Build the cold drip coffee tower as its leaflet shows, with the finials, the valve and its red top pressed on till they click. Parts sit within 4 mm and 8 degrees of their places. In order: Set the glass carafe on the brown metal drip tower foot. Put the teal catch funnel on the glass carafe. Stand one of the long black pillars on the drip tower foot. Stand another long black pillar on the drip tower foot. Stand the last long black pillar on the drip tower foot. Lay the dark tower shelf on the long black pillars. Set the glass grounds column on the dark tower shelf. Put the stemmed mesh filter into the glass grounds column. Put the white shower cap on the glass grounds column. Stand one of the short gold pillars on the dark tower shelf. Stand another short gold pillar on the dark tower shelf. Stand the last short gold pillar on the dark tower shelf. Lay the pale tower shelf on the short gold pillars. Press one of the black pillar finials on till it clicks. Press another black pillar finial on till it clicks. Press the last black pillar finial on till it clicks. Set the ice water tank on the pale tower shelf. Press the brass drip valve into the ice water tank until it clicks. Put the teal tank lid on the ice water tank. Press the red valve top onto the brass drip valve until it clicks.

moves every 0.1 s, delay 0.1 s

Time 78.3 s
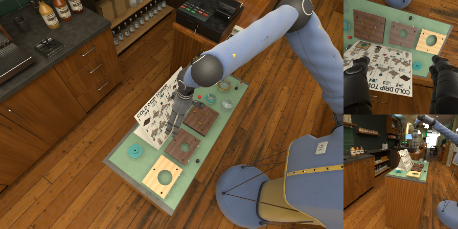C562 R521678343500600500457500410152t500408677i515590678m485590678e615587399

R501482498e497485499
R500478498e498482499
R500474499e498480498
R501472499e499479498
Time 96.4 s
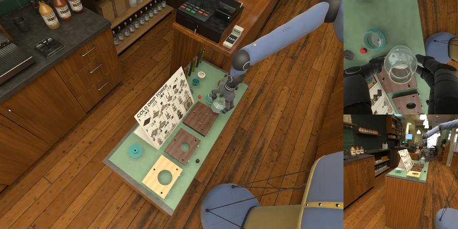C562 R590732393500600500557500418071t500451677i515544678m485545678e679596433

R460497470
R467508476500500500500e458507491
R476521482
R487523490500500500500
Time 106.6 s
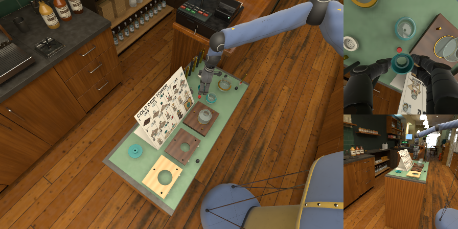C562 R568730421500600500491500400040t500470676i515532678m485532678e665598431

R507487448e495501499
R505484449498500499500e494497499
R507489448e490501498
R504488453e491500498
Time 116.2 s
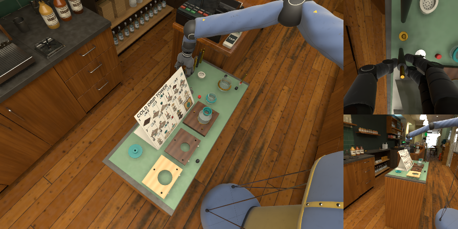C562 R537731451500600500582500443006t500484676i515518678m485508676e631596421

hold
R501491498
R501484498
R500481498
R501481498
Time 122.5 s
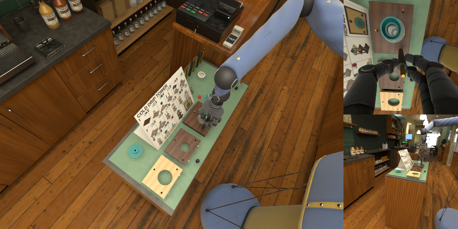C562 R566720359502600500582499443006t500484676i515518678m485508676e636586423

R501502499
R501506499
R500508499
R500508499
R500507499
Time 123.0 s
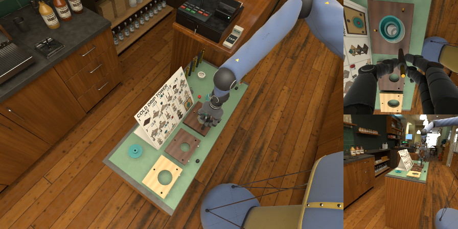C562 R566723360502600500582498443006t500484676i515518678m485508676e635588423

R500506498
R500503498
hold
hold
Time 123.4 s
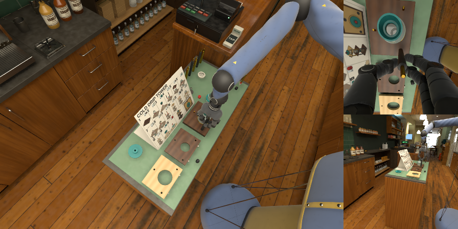C562 R566726360502600500582499443006t500485676i515518678m485508676e635590422

Rt500502499i500495498
Rt500501500i500498500
Rt500499500i500501500m500501500
Rt500498500i500503500m500503500
Rt500497500i500504500m500504500
R500498498t500496500i500504500m500505500
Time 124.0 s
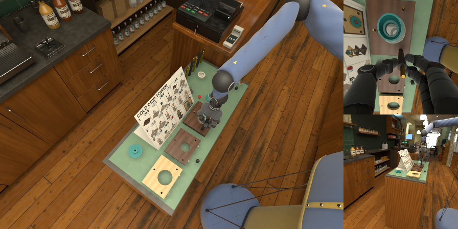C562 R566726360502600500582499443009t500483676i515520678m485509676e635590422

Rt500488500i500511500m500517501
Ri500507499m500516501
Ri500505499m500514501
Ri500501500m500507501
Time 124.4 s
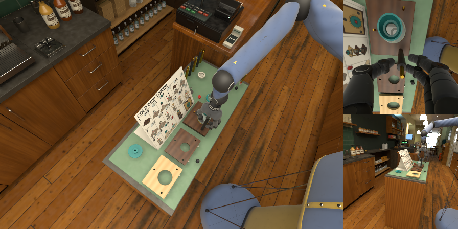C562 R566726360502600500582499443032t500472676i515528678m485524677e635590422

R501496499
R501487499
R500475498
R500463499e507476502
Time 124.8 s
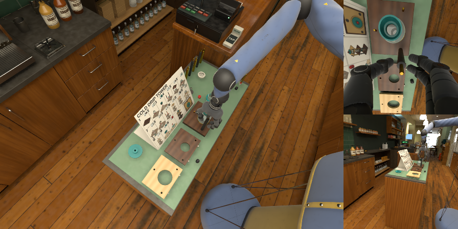C562 R566723360502600500582499443036t500470676i515529678m485528678e636589423

R500454499e510470503
R499449501e511471502
R499450508e514471502
R497454520e522473505
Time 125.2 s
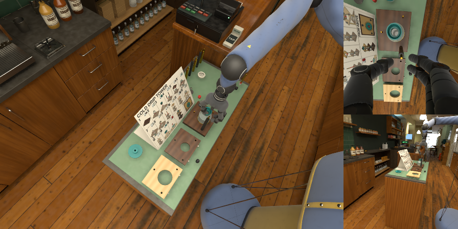C562 R566702361501600500582499443036t500470676i515529678m485528678e639577423

R496464531t500499500m500501500e523475504
R495479541e520474502
R493493548e520484504
R492501550e517498505
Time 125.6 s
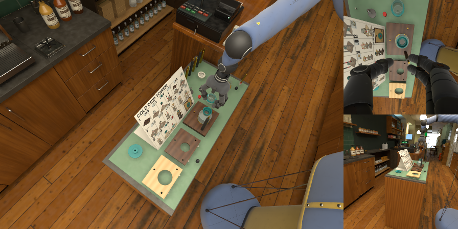C562 R564689376502600500582499443037t500470676i515529678m485529678e648564425

R493506549i500501500m500501500e515506506
R494507549501500501500e515508506
R494508549e512507505
R494507549e507506503
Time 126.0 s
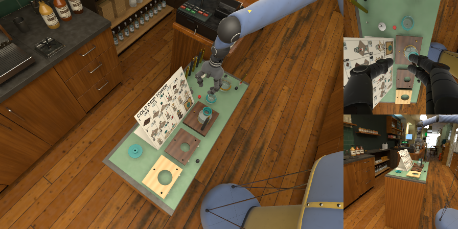C562 R561693400502600499582498443038t500469676i515529678m485530678e655564427

R494507549t500499500i500501500
R494508548501500501500
R493508549
R493507549
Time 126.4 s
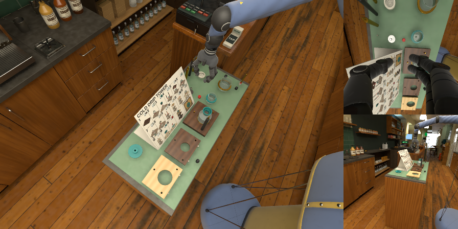C562 R559697422501600499582499443039t500469676i515530678m485530678e658567428

R493507549t500499500m500501500e492507499
R494508549e489506498
R494507548
R494507549501500501500
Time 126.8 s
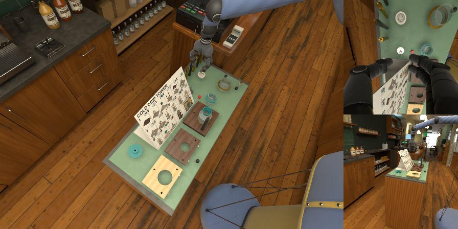C562 R557701446501600499582499443040t500468676i515530678m485530678e655570427

R493507547t500499500i500501500m500501500
R494506544e482521497
R495506539e483524497
R496504529
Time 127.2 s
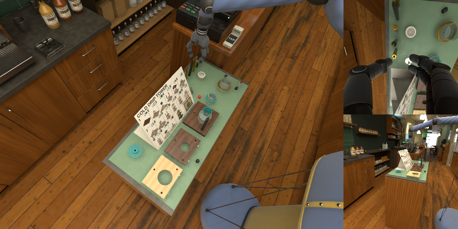C562 R554704467500600499582499443042t500467676i515531678m485531678e648575426

R497501516
R499499506
hold
hold
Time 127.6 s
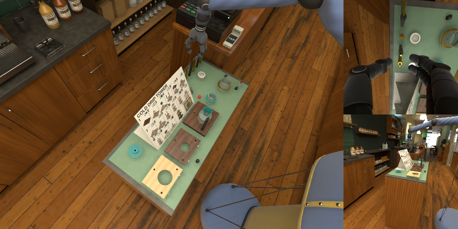C562 R554706474500600499582499443042t500467676i515531678m485531678e644579425

hold
R500499498
hold
R500499497
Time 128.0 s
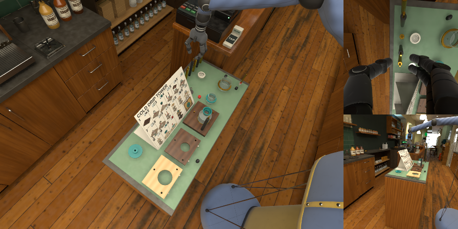C562 R554706474500600500582500443042t500467676i515531678m485531678e644579425

hold
hold
R500507498
R500517498500500501500
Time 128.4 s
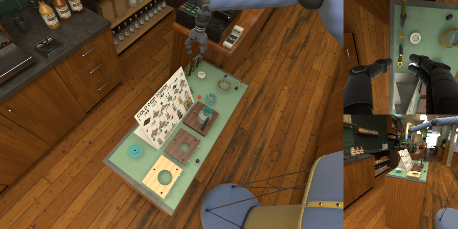C562 R553706474500600500582500443042t500467676i515531678m485531678e644579425

R500523498t500503499i500497499m500497499
R501523499t500503500i500497500m500497500
R501523499t500501500i500498500m500499500
R501522498t500503500i500497500m500498500
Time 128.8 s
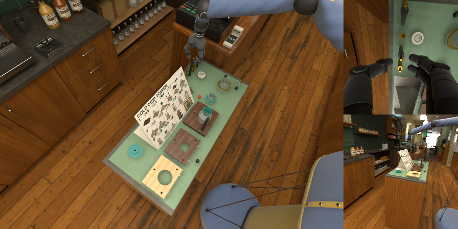C562 R553717474500600500582500443037t500469676i515529678m485529678e643585425

R501522497t500499500i500500501m500500501
R500521498t500502500i500498500m500498500
R501519499t500502500i500497500m500497500
R501515499t500504501m500496500
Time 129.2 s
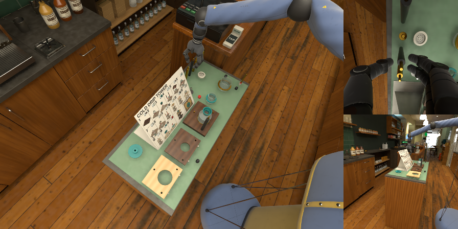C562 R553728474500600500582500443036t500470676i515528678m485528678e641592425

R501508498t500500501i500499500m500499500
Rt500503499i500497499m500497499
Rt500501500i500499500m500499500
Rt500504499i500498499m500497499
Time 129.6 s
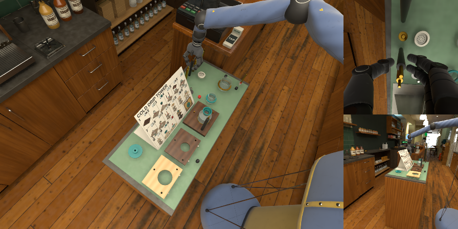C562 R553731474500600500582500443029t500473676i515525678m485525678e640595424

Rt500502500i500498500m500498500
Rt500504500i500496500m500496500
Rt500504501
Ri500496501m500496501
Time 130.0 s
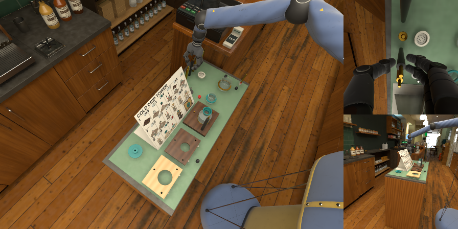C562 R553731474499600500582500443023t500476676i515522678m485522678e640595424

Rt500504500i500496500m500496500
Rt500505500i500495500m500495500
Rt500506500i500495500m500495500
Rt500505500i500495500m500495500
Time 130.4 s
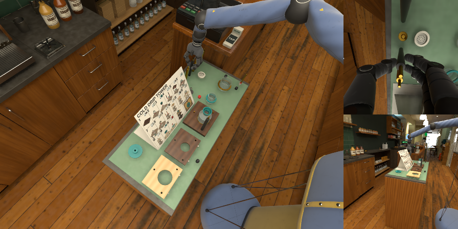C562 R553731474499600500582500443014t500481677i515518678m485518678e640595424

Rt500500499i500500499m500495500
Rt500499499i500500499m500495500
Rm500495500
Rm500495500
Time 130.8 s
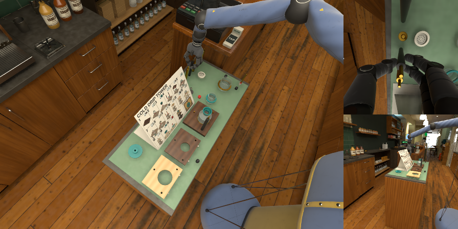C562 R553731474499600500582500443011t500481677i515518678m485512678e640595424

Rt500501500m500499500
Rt500504499i500497499m500499499
Rt500506498i500496498m500498498
Rt500505498
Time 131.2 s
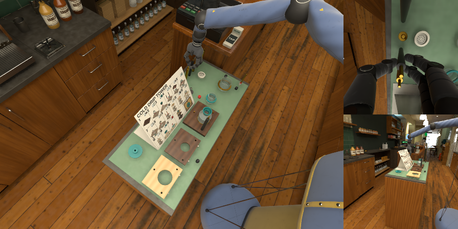C562 R553731474499600500582500443008t500482676i515518678m485509678e640595424

Ri500495498m500498499
Ri500495499
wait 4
R501497499
hold
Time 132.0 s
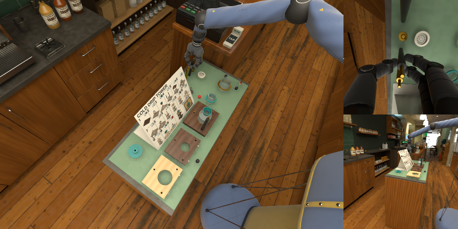C562 R553731474499600500582500443006t500484676i515518678m485507676e640595424

hold
hold
R501490498
R501483498
R500480498
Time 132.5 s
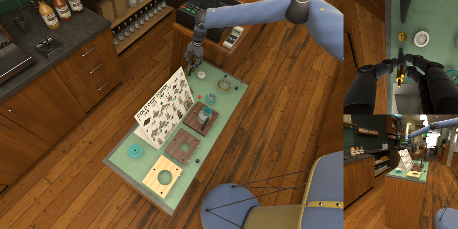C562 R554730474500600500582500443006t500484676i515518678m485507676e641594425

R501482498
R501488499
hold
R500498498
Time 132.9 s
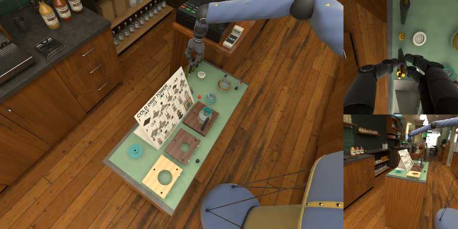C562 R554723474499600500582501443006t500484676i515518678m485507676e642590425

hold
R501496498
R501488498
R501479496
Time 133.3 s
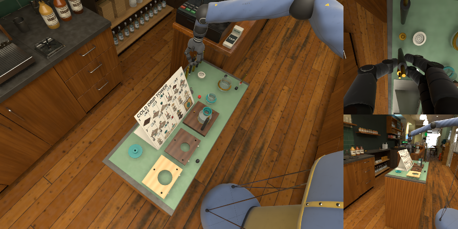C562 R554723474499600500582500443006t500484676i515518678m485507676e642590425

R504470488e506484502
R509467479t500503499i500494498e512479503
R513473467500501499500
R517486457
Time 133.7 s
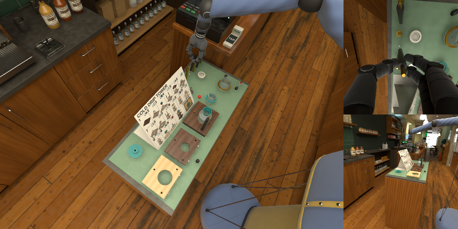C562 R555714471499600500582501443006t500484676i515518678m485507676e648581427

R518494453499500499500
R519500453499500498500
R518501452
R517501452
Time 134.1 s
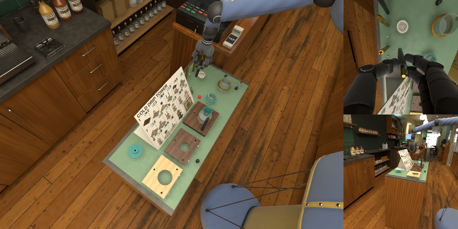C562 R562709450500600501582500442006t500484676i515518678m485507676e660578430

R518500452499500499500e509501502
R519500452499500498500e509500502
R519500452e506502501
R519502452e506503501
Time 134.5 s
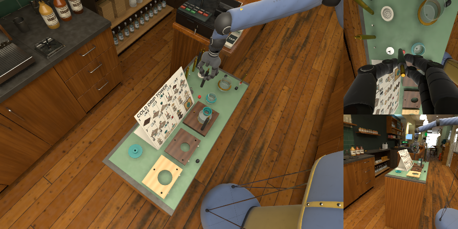C562 R570710429502600501581499442006t500484676i515518678m485507676e667578431

R518501453499500499500
R519501452
R518500453499500498500
R518500453
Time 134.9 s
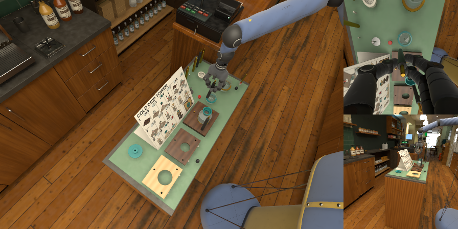C562 R578711409502600501581498442006t500484676i515518678m485507676e670578431

R516502456e497503500
R514506463499500499500
R509510476
R504513490
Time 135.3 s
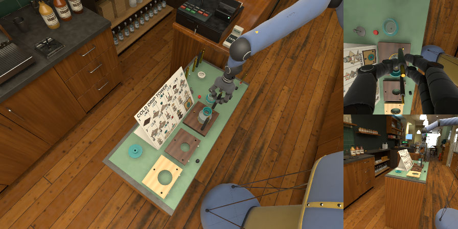C562 R584713390504600500581497442006t500484676i515518678m485507676e668580431

R501508497
hold
hold
hold
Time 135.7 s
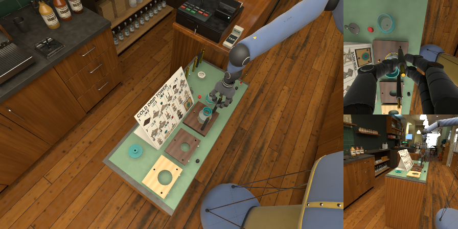C562 R585717388505600500581496442006t500484676i515518678m485507676e667582431

R503500502
R505503505
R505504505
R503504502
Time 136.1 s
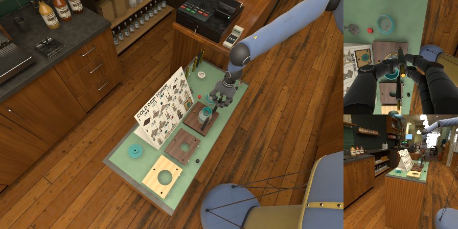C562 R586718389504600500581496442006t500484676i515518678m485507676e668583431

R501502500
hold
hold
hold
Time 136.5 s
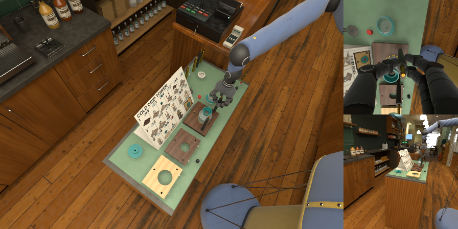C562 R587719390504600499581496442006t500484676i515518678m485507676e669584432

hold
R500499498
hold
Rt500502499i500493497
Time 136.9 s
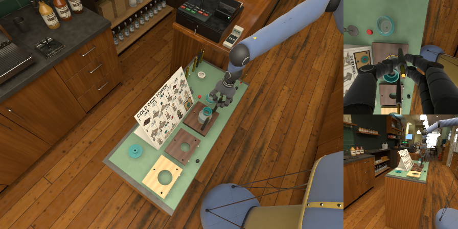C562 R587719390504600500581496442006t500484676i515518678m485507676e669584432

hold
hold
R500502498
R500506498
